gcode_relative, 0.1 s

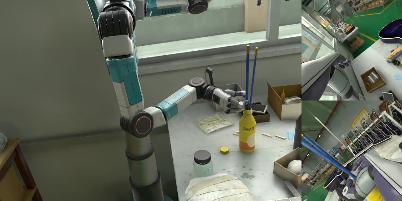R 468 -196 229, 98 -17 -11, -18 -98 -4, 12, tips 18 26 104, 18 70 105, 6 36 85, -9 31 77, -18 32 68. L 634 31 534, 0 0 -100, -100 0 0, 93, tips 15 10 122, 21 -103 119, 4 -105 123, -13 -106 119, -28 -102 98. Camera 146 -1129 751, -4 89 -45, 99 -2 -14

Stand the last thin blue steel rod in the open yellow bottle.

T1 G91 G1 X-9.1 Y-0.2 Z1.3
